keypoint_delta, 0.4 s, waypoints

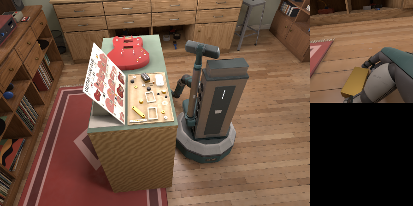R 89 1705 1788, -68 70 21, 30 0 96, 53, tips 15 3 125, 15 99 126, 6 44 74. Base. Camera 1728, -2 72 69, 100 2 0

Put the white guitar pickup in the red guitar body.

R500500500501500505499500496t500504500i500503499m500500500 B500500500
